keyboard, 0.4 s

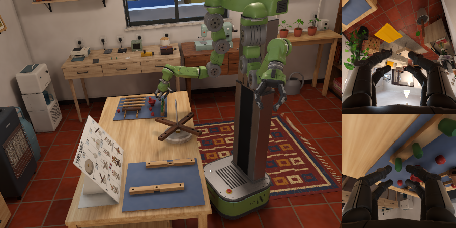R -145 962 1951, -30 91 29, -69 0 -72, 29, tips 18 -22 146, 18 22 146, -18 22 146, -18 -22 146. L 340 569 1011, -30 70 -65, 91 0 -42, 37, tips 19 27 146, 18 -26 146, -18 -26 146, -18 26 147. Base. Camera 1032, -4 50 87, 100 7 0

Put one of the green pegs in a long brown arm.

R> a1 f11 w1
